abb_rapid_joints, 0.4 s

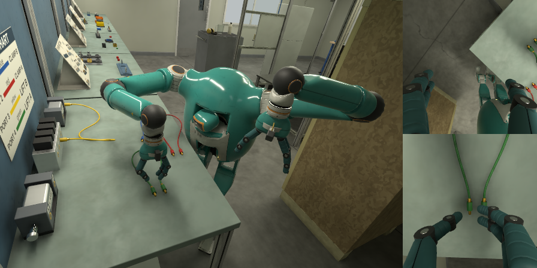R joints 100 42 -65 93 90 -97 -73, 492 -52 78, 0 0 -100, -82 57 0, 26, tips 0 -22 145, 12 21 147, -12 21 146. L joints 126 88 -80 113 -61 100 -35, 398 269 244, 0 0 -100, 0 -100 0, 126, tips 0 75 145, 12 -74 147, -12 -74 147. Torso joints 444. Base. Camera 963 285 629, -79 -31 -53, -43 90 12
T_ROB_R: MoveAbsJ [100.2,42.4,-65.2,93.2,90.2,-96.6,-73.1], vmax, fine, tool0;
T_ROB_R: g_MoveTo 26.4;
T_ROB_R: Set_thumb [0.0,-22.3,145.3];
T_ROB_R: Set_index [11.5,21.2,146.7];
T_ROB_R: Set_middle [-11.5,21.2,146.5];
T_ROB_L: MoveAbsJ [126.4,88.0,-79.7,112.9,-61.4,100.3,-35.3], vmax, fine, tool0;
T_ROB_L: g_MoveTo 126.1;
T_ROB_L: Set_thumb [0.0,75.1,145.4];
T_ROB_L: Set_index [11.5,-74.1,146.5];
T_ROB_L: Set_middle [-11.5,-74.1,146.5];
Set_torso [444.3];
Set_base [0.0,0.0,0.0];

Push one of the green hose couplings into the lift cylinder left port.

T_ROB_R: MoveAbsJ [95.9,42.0,-67.1,94.1,86.3,-93.2,-72.0], vmax, fine, tool0;
T_ROB_R: g_MoveTo 26.3;
T_ROB_R: Set_thumb [0.0,-22.1,145.2];
T_ROB_R: Set_index [11.5,21.4,146.8];
T_ROB_R: Set_middle [-11.5,21.1,146.5];
